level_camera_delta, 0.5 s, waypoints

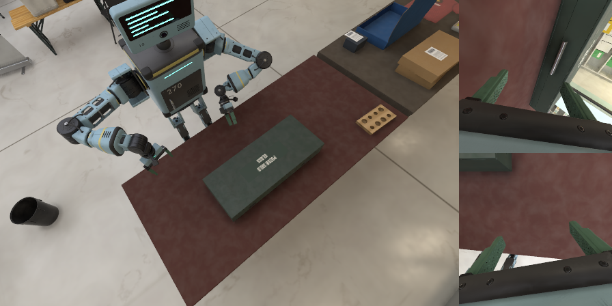R -435 1003 458, 19 98 -4, -61 8 -79, 110. L -80 1134 784, 32 57 -76, 36 -81 -47, 90. Base. Camera 2036, -8 89 45, 100 9 0

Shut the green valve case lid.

R501501499 L500500499500500500500 B451500500
